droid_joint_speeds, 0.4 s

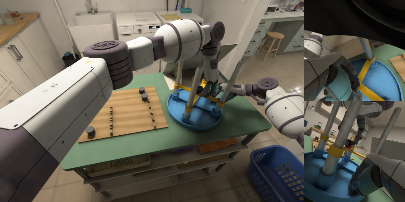R joints 65 43 -35 67 115 -69 -69, 796 -292 39, 3 47 -88, 40 81 44, 0, tips 20 56 151, 30 65 155, 6 61 152. L joints 107 -2 -85 52 104 -95 -95, 759 -176 161, 19 16 -97, 84 48 25, 56, tips 21 -20 153, 30 -96 154, 6 -97 155. Torso joints 474. Base. Head 6 46. Camera 197 9 617, 70 7 -72, 10 -99 0

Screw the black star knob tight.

[0.00, 0.00, 0.00, -0.01, 0.00, 0.00, -0.01, 1.00, 0.000, 0.000, 0.000, 0.000, 0.000, 0.000, 0.000, 0.000, 0.000, -0.04, 0.27, 0.03, 0.41, -0.13, 0.64, 1.68, 0.53, 0.000, 0.000, 0.000, 0.000, 0.000, 0.000, 0.000, 0.000, 0.000, 0.002, 0.000, 0.000, 0.000, 0.00, 0.00]
